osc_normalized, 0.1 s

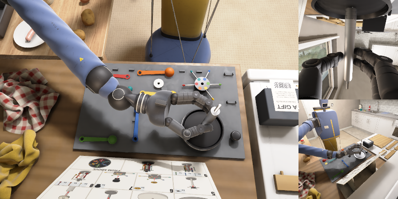R 844 148 989, 6 100 -1, -100 6 2, 24, tips 0 -23 176, 15 23 179, -15 24 178. Base. Camera 1040 48 1555, -37 -12 -92, -21 98 -5

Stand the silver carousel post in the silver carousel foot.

[-0.008, -0.020, 0.035, -0.115, -0.056, -0.035, 0.34, 0.000, -0.035, 0.003, 0.000, 0.035, 0.000, 0.000, 0.035, 0.000, 0.000, 0.000, 0.000]
